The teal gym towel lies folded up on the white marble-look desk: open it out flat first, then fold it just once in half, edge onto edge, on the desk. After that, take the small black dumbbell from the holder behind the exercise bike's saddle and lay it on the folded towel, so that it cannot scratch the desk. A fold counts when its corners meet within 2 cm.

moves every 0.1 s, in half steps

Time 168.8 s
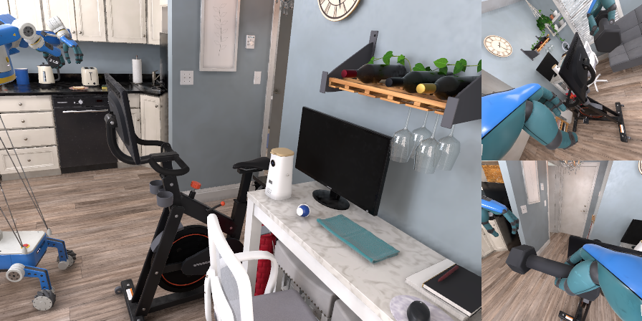C520 R280555680467581548588508546000t514547622i519558623m505561620e220538587 L273557751508600497408509537046t515484624i521423625m504423625e217534841

B532436490
B533435489
B534433489
Rm499501500 B534433489
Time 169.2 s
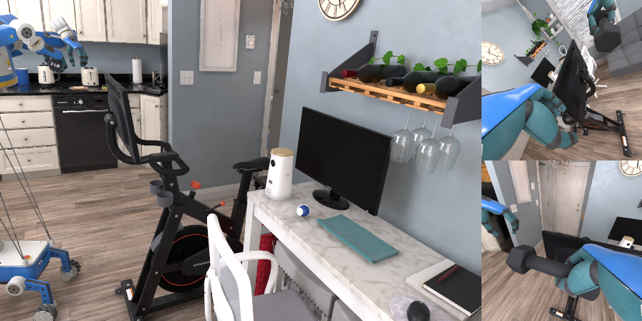C520 R296555650469581549590508544000t514547622i519558623m505561620e233538560 L292557722508600497409509540046t515484624i521423625m504423625e239534814

B534432489
B535431489
B536430489
B535432489
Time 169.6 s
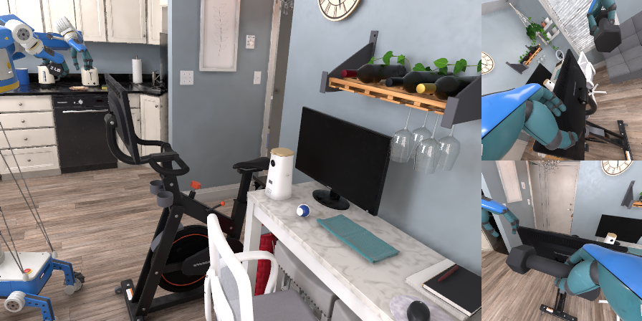C520 R313555618470581550591508541000t514547622i519558623m504563620e247538530 L311557690508600496410509543046t515484624i521423625m504423625e261534784

B535432489
B535431489
B535430489
B534432489
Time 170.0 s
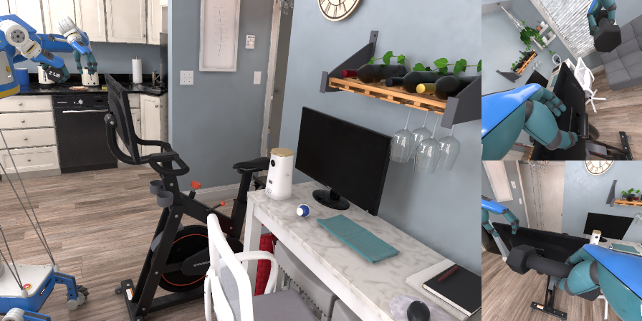C520 R328555585472581551592508538000t514547622i519558623m504563620e259538500 L328557658508600496412509546046t515484624i521423625m504423625e282534753

B534433489
B534433490
B533435490
B532436490
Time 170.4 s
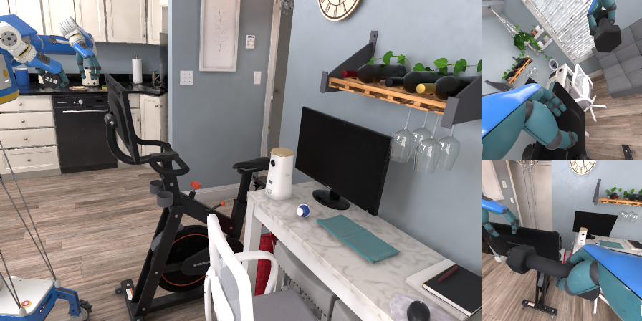C520 R342555553473581552593508535000t514547622i519558623m504563620e270538471 L345557626508600496413509549046t515484624i521423625m504423625e301534723

B532438490
B531439490
B530441490
B529443491
